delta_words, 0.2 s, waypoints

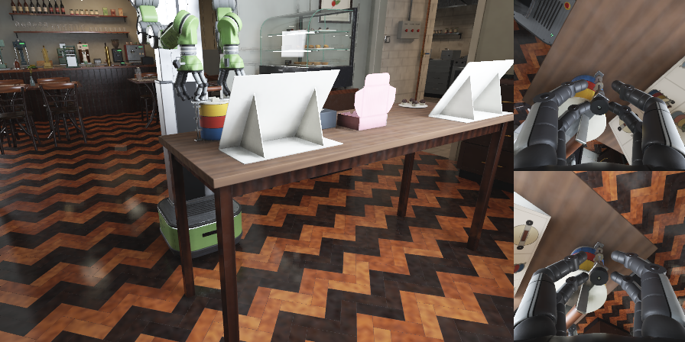R -248 165 1279, 0 100 0, -93 0 37, 34, tips 18 -25 147, 18 25 146, -18 25 147, -18 -25 147. L -101 166 1391, 1 100 0, 93 -1 -38, 34, tips 18 25 147, 18 -25 146, -18 -20 145, -18 21 145. Base. Camera 1160, -1 34 94, 100 2 0

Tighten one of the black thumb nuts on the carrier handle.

R right 6 near 2 tipnear 1 ccw 18 close 6t500505500i500496500m500494500r500505500 L left 6 away 1 ccw 19 close 7t500495500i500505500m500498501r500502501 B500500500
